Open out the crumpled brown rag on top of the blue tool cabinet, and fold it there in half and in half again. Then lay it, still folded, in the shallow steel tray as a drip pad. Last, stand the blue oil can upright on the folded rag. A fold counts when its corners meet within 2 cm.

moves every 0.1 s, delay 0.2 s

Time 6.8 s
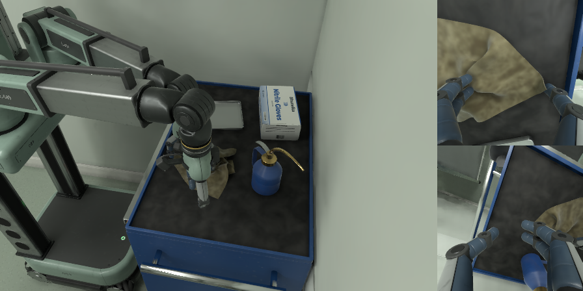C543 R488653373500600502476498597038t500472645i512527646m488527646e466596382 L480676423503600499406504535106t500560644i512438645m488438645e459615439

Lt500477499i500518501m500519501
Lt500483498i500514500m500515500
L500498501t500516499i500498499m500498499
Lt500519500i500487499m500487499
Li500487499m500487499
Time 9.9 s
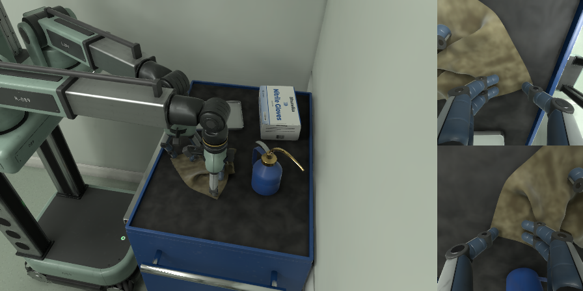C543 R498678400500600502510498599038t500472645i512527646m488527646e473618405 L473678428502600499400502508038t500528646i512473647m488473647e453618444

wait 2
R500500501 L500501500
hold
Rt500499501
R500501500
Lt500501500
R500501500
hold
R500501501t500505500i500496500m500496500 L501501500t500496500i500505500m500506500
R501501503 L503501500
R501501505t500506500 L504501500t500496500i500505500m500506500
R501501507t500505500i500496501m500496501 L505501500t500496500i500505500m500506500
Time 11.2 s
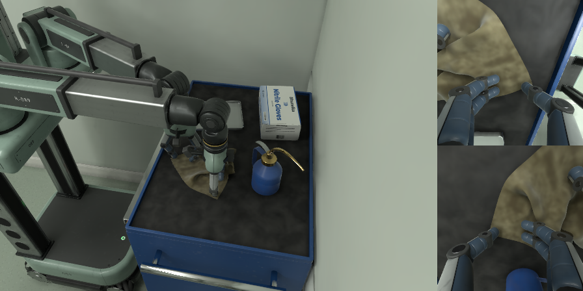C543 R498678400500600502510498599035t500474646i512525646m488525646e473618405 L473678428502600499400502508034t500526645i512475647m488476647e453618444

R501501507t500505500i500496501m500496501 L505501500t500496501i500505500m500506500
R501501506t500505500i500495500m500495500 L505500500t500496501i500505500m500506500
R501501505t500505500i500494500m500494500 L505500500t500496500i500505500m500506500
R501500505t500505500i500494500m500494500 L505501500t500495500i500505500m500506500
R501500505t500504500i500495500m500495500 L505501500t500495500i500505500m500506500
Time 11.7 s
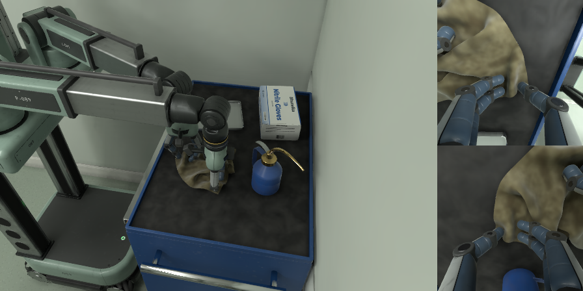C543 R498678402500600502510498599020t500482645i512519647m488519647e474618407 L475678428502600499400502508020t500520646i512483647m488484647e455618444

R501500505t500504500i500494500m500494500 L505501500t500495500i500505500m500506500
R501500504t500504500i500494500m500495500 L505501500t500495500i500505500m500506500
R500500504t500504500i500494500m500495500 L505501500t500495500i500505500m500506500
R500500504t500504501i500494500m500495500 L504501500t500496500i500506500m500506500
Rt500504501i500494500m500495500 L503501500t500496501i500506500m500506500
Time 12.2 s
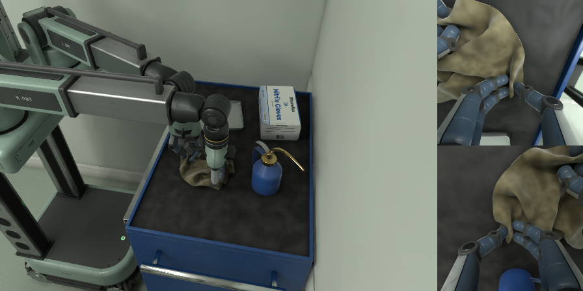C543 R498678404500600502510498599005t500489645i512511647m488511647e474618409 L477678428502600499400502508004t500513645i512490647m488493647e456618444

R500500503t500505500i500494500m500494500 L503501500t500496501i500506500
Rt500506500i500494500m500494500 Lt500499499i500506499
Rt500504499i500494499m500493499 Lt500495498i500504498m500506498
R500501502499501499500t500505498i500495498m500495498 Lt500491496i500507497m500508496
Rt500510496i500492496m500492496 Lt500488495i500508496m500510495
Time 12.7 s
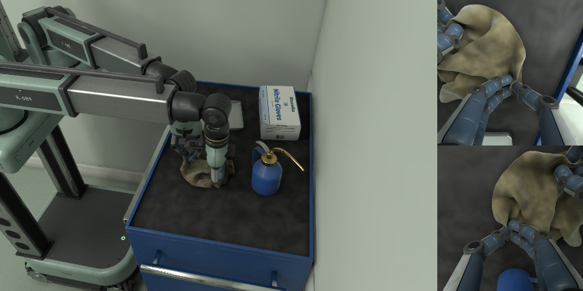C543 R498678405500600503510497599000t500492647i512505648m488507648e474618409 L478678428503600499400503508000t500511646i512496648m488497648e457618444

Rt500513494i500490495m500490495
R500501501 Lm500509496
Rt500514494i500488495m500488495 Lt500487495i500509496m500510495
Rt500518491i500485493m500485493 Lt500483492i500512494m500513493
R499500501 L501501500m500514493
R497496500499503499500 L501496502501500501500t500483492
R495490499499506499500t500518491 L502490506501502501500
R491481497499511499500 L504481509501504501500
R488474496499513499500 L505475512501505501500
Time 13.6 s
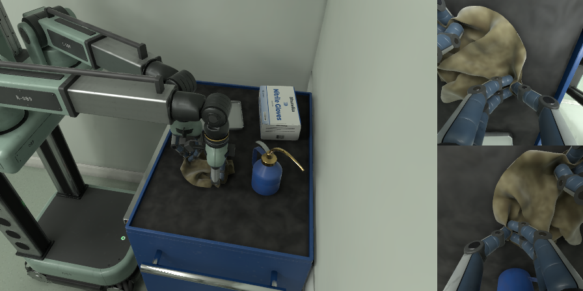C543 R498678405500600503511497599000t500493646i512504648m488506648e474617409 L478678428503600498400503509000t500510646i512496647m488498647e457618444

R489473496499513499500 L504475511501505501500
R491478497499511499500 L503480509501504501500
R494486498 L501487506
R497493499500504500500
hold
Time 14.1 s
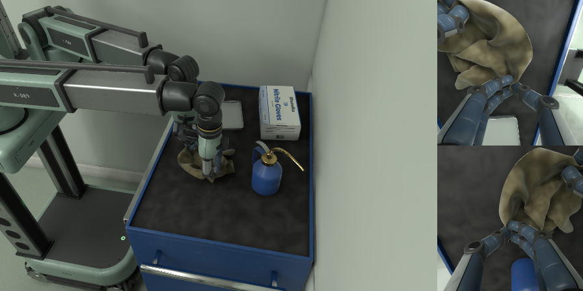C543 R495669404501600502527498596000t500493646i512504648m488506648e470610408 L479669433502600499401503516000t500510646i512496647m488498647e458611447

hold
hold
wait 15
R499494499500503498500 L502494502500502498500
R497489498500507496500 L505488503500504497500
R496483496501513494500 L508482504500506494500
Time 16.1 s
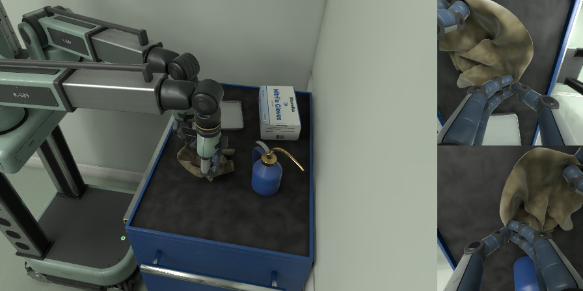C543 R494668403501600502530498595000t500493646i512504648m488505648e469609408 L480669433502600499401502516000t500510646i512496647m488498647e459610448

R495478495501517493500 L511478504500507493500
R494476495501519492500 L512475505500508491500
R494475495501520491500 L512475506500509491500
R494475495501520490500 L512474506500509491500
R494474496501521491500 L512474505501509491500
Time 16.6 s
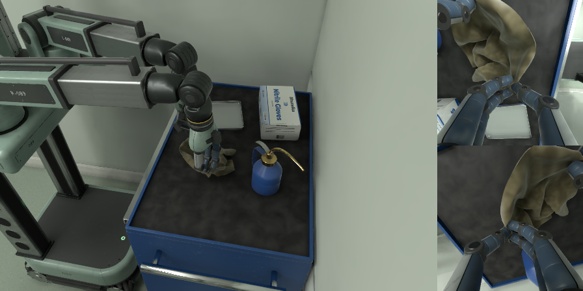C543 R493661401510599502548493588000t500493646i512504648m488506648e463604407 L484661435511599499404511525000t500510646i512496647m488498647e458604449

R494474496501520491500 L512474505501509491500
R495473497502520491500 L512474504500508490500
R497472497503520490500 L513473504500507490500
R500471497503520489500 L514471502500507490500
R503470497504519489500 L516469501500506490500
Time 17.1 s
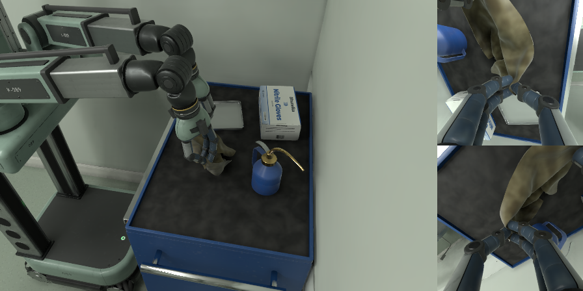C543 R491650399524597499570484570000t500493646i512504648m488506648e454596407 L489650436524597497410523537000t500510646i512496647m488498647e455597452

R505469497505519489500 L516469501499505489500
R506469497505518489500 L516469500499505489500
R506468496505518488500 L515470500499505489500
R506469496505518488500 L515469500499505489500
R506469496505519488500 L515470500499505489500
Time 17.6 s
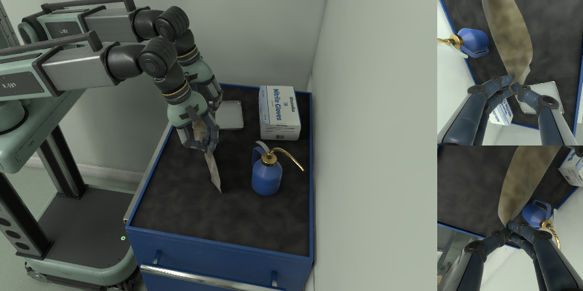C543 R493636397539592496583466545000t500493646i512504648m488506648e446587407 L497637436539592494419538545000t500510646i512496647m488498647e454587454

R506473497505518489500 L517472500499505490500
R508479498504516490500 L518478500499504491500
R514498497503512494500 L522496498500503494500
R520518496502507498500 L525517497
R523535495502504501500 L525534496501501501500
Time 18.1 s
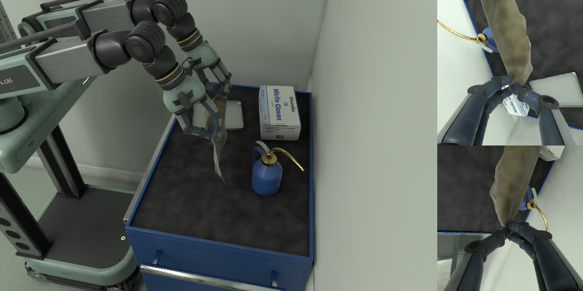C543 R496626396551586491585452523000t500493646i512504648m488506648e443582408 L503627436550586490427548549000t500510646i512496647m488498647e453582456

R520543496501501503500 L520542496500500503500
R506543499501500506500 L506542499501500506500
R491540503501500508500 L491540503501500508500
R479537505502500510500 L479538506502500510500
R473536506502500511500 L472538507502500512500
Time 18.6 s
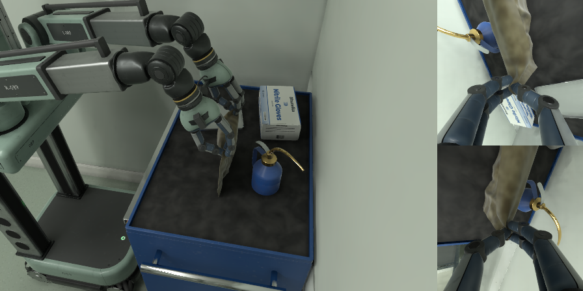C543 R503641394547588491587455518000t500493646i512504648m488506648e450592407 L511641435547588490426545550000t500509646i512496647m488498647e461592454

R470537505502500512500 L470536507502500512500
R469537505502500512500 L469535507503500513500
R468534506503500513500 L469533506503500513500
R468530507503500513500 L468531506503500513500
R468528507503500513500 L468529506502500513500
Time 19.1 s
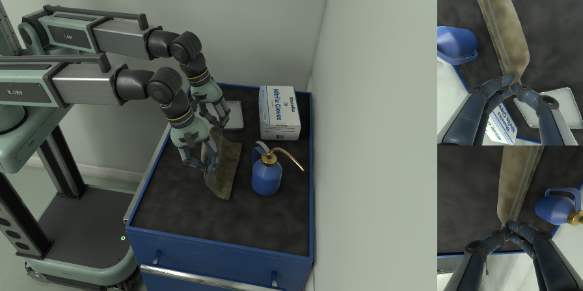C543 R491657396533594493593469517000t500493646i512504648m488506648e448602408 L499657438532594493420531551000t500510646i512496647m488498647e459602455

R468528507502500513500 L467528506502500513500
R468527507502500513500 L468528506502500513500
R469527507502500513500 L469527506503500512500
R473524506503500512500 L473525506502500511500
R478521506503500510500 L478522505502500510500
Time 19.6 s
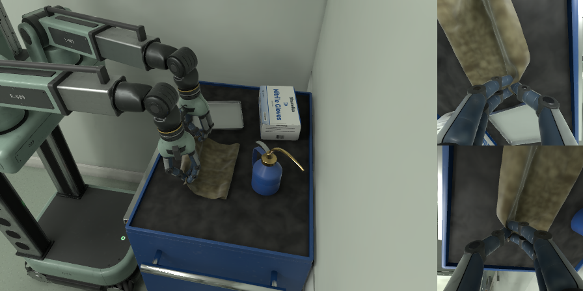C543 R478670399515599497598486516000t500493646i512504648m488506648e445611409 L485670440515599497416514552000t500509646i512496647m488498647e456610456

R484515504502500507500 L483517505501500508500
R488511503501500505500 L488512504500500506500
R493506502
R496502501
R499500501500500501500 L499500501
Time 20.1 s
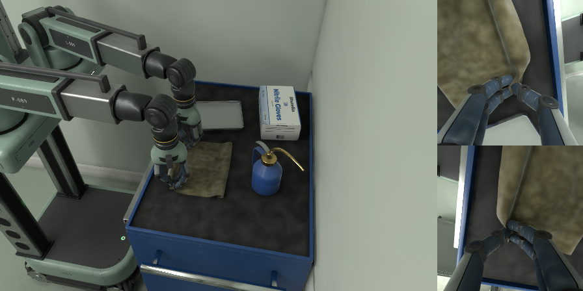C543 R469678401503600500599497516000t500493646i512504648m488506648e443617409 L477678442502600498415503552000t500509646i512496647m488498647e455618457

hold
hold
R505490499500500498500 L505491499500500498500
R511480498499500494500 L510481498499500495500
R518466496498500490500 L517468497499500490500
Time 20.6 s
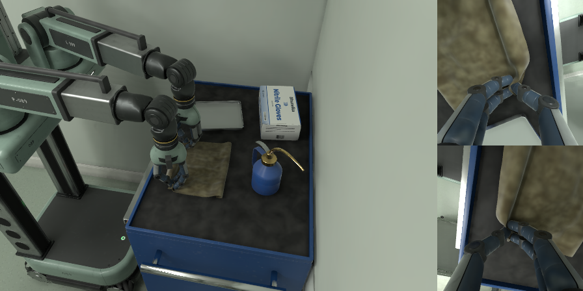C543 R469678401502600500599498516000t500493646i512504648m488506648e443617409 L477678442502600498415503552000t500509646i512496647m488498647e455618457

R523457495497500488500 L522458497498500487500
R526451494497500486500 L527452496498500485500
R529451494497500485500 L530450495497500485500
R531452494497500485500 L533452494497500485500
R534454494497500485500 L535454493497500485500
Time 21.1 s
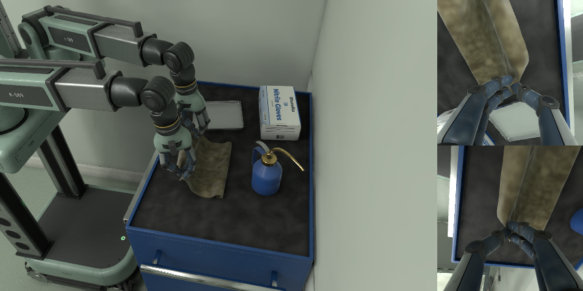C543 R478663399517598497597484516000t500493646i512504648m488506648e443607409 L485664440517598496416517552000t500509646i512496647m488498647e454608457

R537455494497500486500 L537456492497500486500
R538456493497500486500 L539457492498500486500
R538459493497500486500 L539458493498500486500
R538462493497500486500 L538461493498500486500
R537472493498500487500 L538470493497500487500
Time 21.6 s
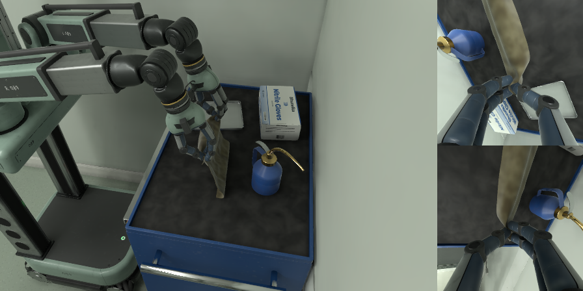C543 R493644396537593493592465517000t500493646i512504648m488505648e446594408 L501645437536593492421535551000t500509646i512496647m488498647e458595455

R536481493498500489500 L537480493498500489500
R532490494498500492500 L532490493498500492500
R526494496499500494500 L525495494499500494500
R516497498 L515497497
R507498499
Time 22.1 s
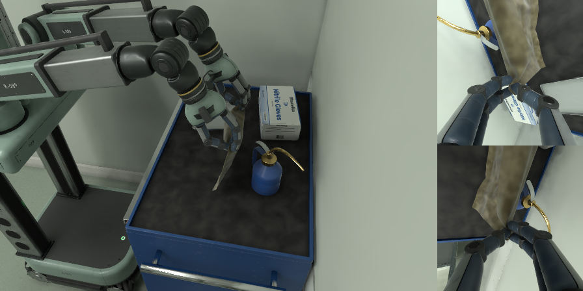C543 R509634393551586490585451518000t500493646i512504648m488505648e454588406 L517635434551586490428549549000t500509646i512496647m488498647e466588453

hold
hold
hold
hold
hold
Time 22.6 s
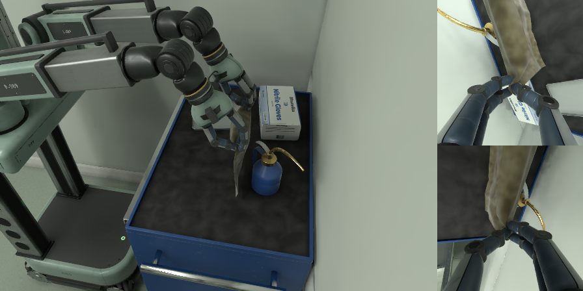C543 R511634393552585490585450518000t500493646i512504648m488505648e456589406 L519634433552585490429550549000t500509646i512496647m488498647e467589453

hold
hold
hold
hold
hold
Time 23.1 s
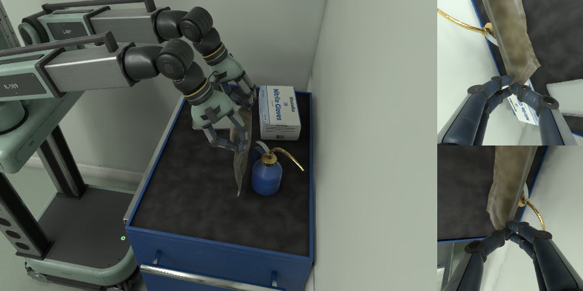C543 R511634393552585490585450518000t500493646i512504648m488505648e455589406 L519635433552585490429550549000t500509646i512496647m488498647e467589453

hold
hold
hold
hold
hold
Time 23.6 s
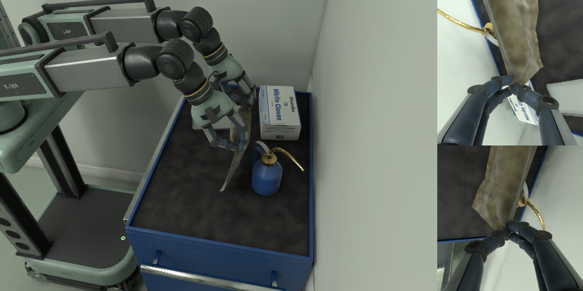C543 R511634393552585490585450518000t500493646i512504648m488505648e455589406 L519635433552585490429550549000t500509646i512496647m488498647e467589453

hold
hold
hold
hold
hold
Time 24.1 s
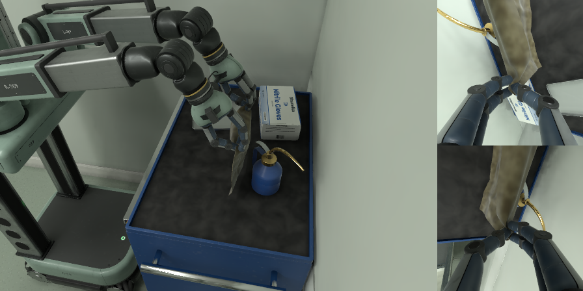C543 R511634393552585490585450518000t500493646i512504648m488505648e455589406 L519635433552585490429550549000t500509646i512496647m488498647e467589453

hold
hold
hold
hold
hold
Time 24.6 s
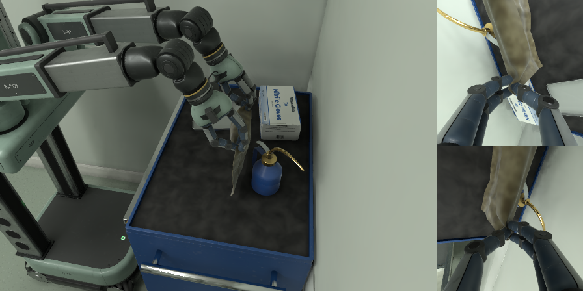C543 R511634393552585490585450518000t500493646i512504648m488505648e455589406 L519635433552585490429550549000t500509646i512496647m488498647e467589453

hold
hold
hold
hold
hold
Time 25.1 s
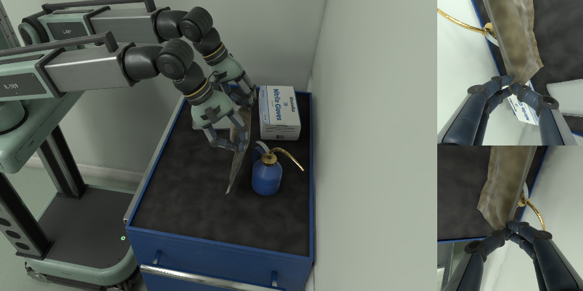C543 R511634393552585490585450518000t500493646i512504648m488505648e455589406 L519635433552585490429550549000t500509646i512496647m488498647e467589453

hold
hold
hold
hold
hold
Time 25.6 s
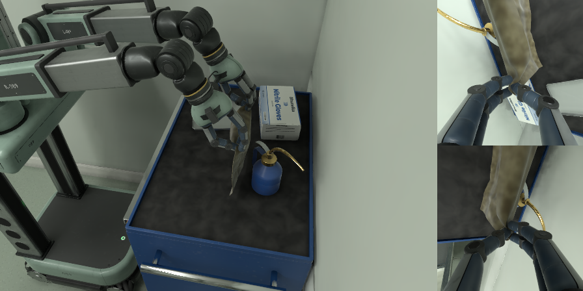C543 R511634393552585490585450518000t500493646i512504648m488505648e455589406 L519635433552585490429550549000t500509646i512496647m488498647e467589453

hold
hold
hold
hold
hold
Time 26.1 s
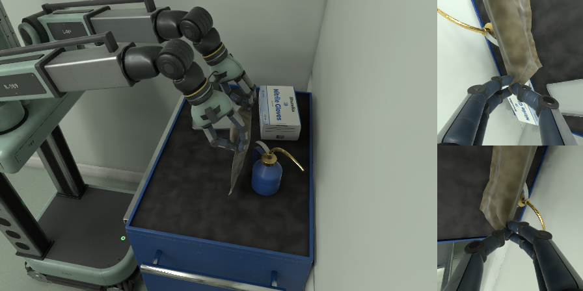C543 R511634393552585490585450518000t500493646i512504648m488505648e455589406 L519635433552585490429550549000t500509646i512496647m488498647e467589453

hold
hold
hold
hold
hold
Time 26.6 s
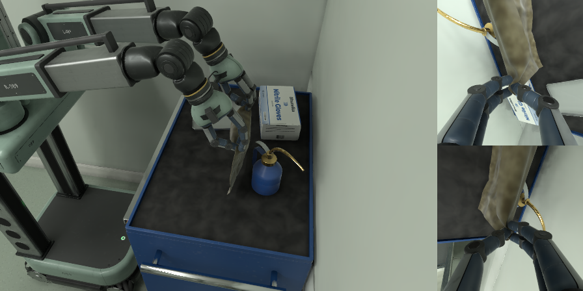C543 R511634393552585490585450518000t500493646i512504648m488505648e455589406 L519635433552585490429550549000t500509646i512496647m488498647e467589453

hold
hold
hold
R503503500499500499500 L502504500
R505508500 L504509500499500499500
R503514500 L503513500
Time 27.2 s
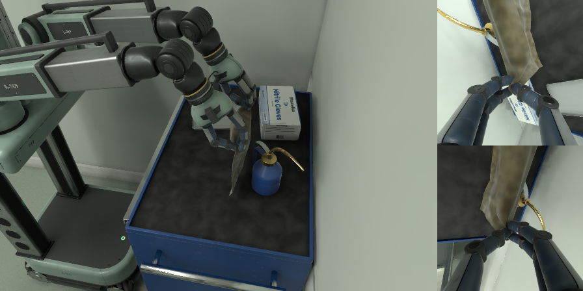C543 R511634393552585490585450518000t500493646i512504648m488505648e455589406 L519635433552585490429550549000t500509646i512496647m488498647e467589453

R497516501500500500500 L497515501500500500500
R483516504501500502500 L483514503501500502500
R470515507501500504500 L470514505501500504500
R460516508501500507500 L460516508501500507500
R457519508502500509500 L456519509501500509500
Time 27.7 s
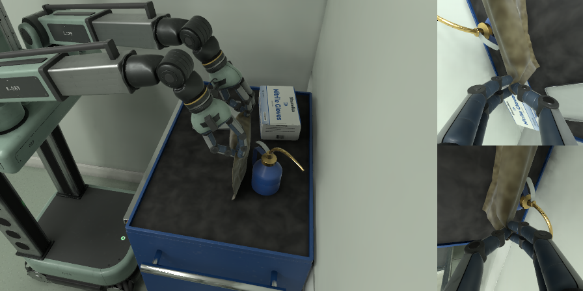C543 R509640393552585490585450518000t500493646i512504648m488505648e455593406 L517640434552585490428549549000t500509646i512496647m488498647e466593453

R457524509502500511500 L455522510502500511500
R459527509502500512500 L457525510503500512500
R460530509502500514500 L460528509503500513500
R462532508503500515500 L462531508503500514500
R464532507503500515500 L465534506503500515500
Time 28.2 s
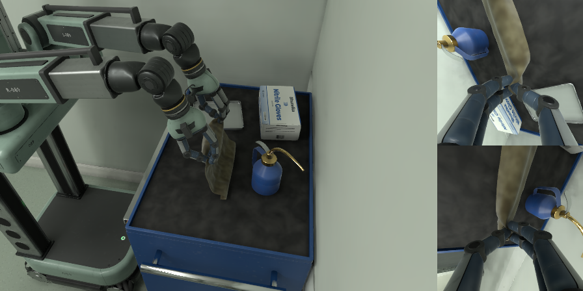C543 R492649397540591492591461518000t500493646i512504648m488505648e444598409 L499649437540591492423538550000t500509646i512496647m488498647e455598456

R467532506503500515500 L467534505503500515500
R470532505503500515500 L471533505503500515500
R473532505503500514500 L473532505503500515500
R475531505503501514500 L475531505502500514500
R477528505502500512500 L477530505502500513500
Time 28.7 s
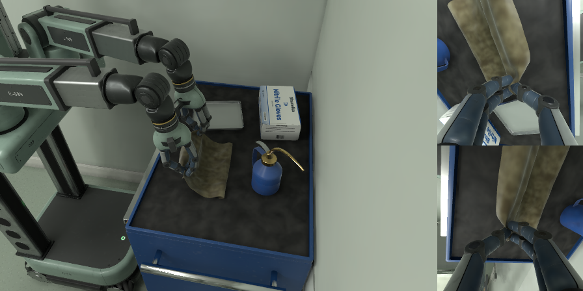C543 R476665400518598497597482516000t500493646i512504648m488505648e441608409 L484665440518598496416518552000t500509646i512496647m488498647e452608456

R479525505502500510500 L480526505501500510500
R482521505502500508500 L483522505501500508500
R486517503502500506500 L486517504501500506500
R489513502501500505500 L489513503501500505500
R493508501
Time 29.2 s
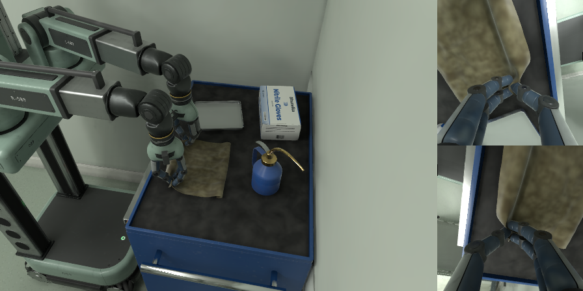C543 R467676401505600500599495516000t500493646i512504648m488505648e440616410 L475676442504600498415504552000t500509646i512496647m488498647e452616457

L497503501
hold
hold
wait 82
R506490498500500498500 L506491499499500498500
R513480496499500495500 L513481498499500495500
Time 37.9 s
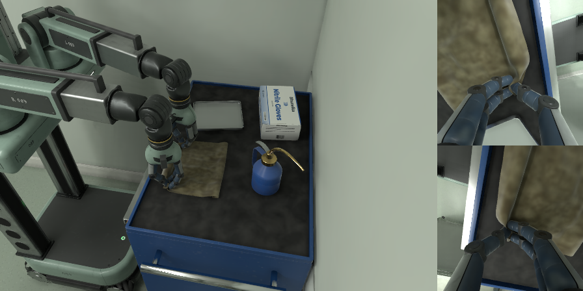C543 R466678402502600500599498516000t500493646i512504648m488505648e440617410 L473678442502600499415502552000t500509646i512496647m488498647e452618457

R522466495498500492500 L522466496498500491500
R528457494497500489500 L528455496498500489500
R532451495497500488500 L532449495498500488500
R532450496497500487500 L533447495498500487500
R529452496497500487500 L530449495498500487500
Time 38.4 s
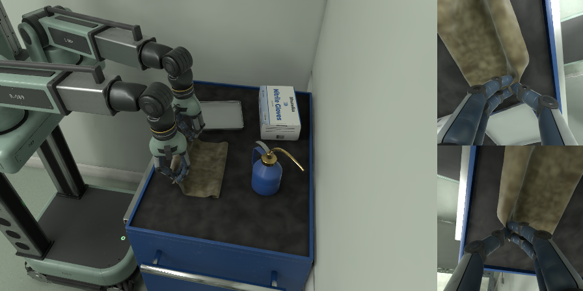C543 R473667400511599498598489516000t500493646i512504648m488505648e442610409 L481667441511599497415511552000t500509646i512496647m488498647e453611457

R525454496497500487500 L525450495498500487500
R521456496498500487500 L521452496498500487500
R518457497498500487500 L518454496498500487500
R512460497498500488500 L513458497498500488500
R507464498498500490500 L507462498498500490500
